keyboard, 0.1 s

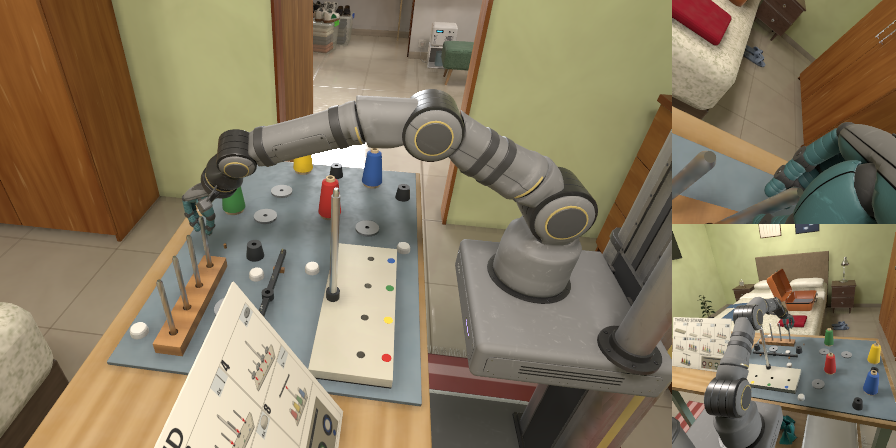R -249 529 702, 0 100 0, -84 0 55, 15, tips 13 25 104, 18 51 106, 4 53 105. Base. Camera 662, 2 59 81, 100 -3 0

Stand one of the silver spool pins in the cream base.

> x8 thumb 0 1 0 index 0 -2 0 middle 0 -1 0
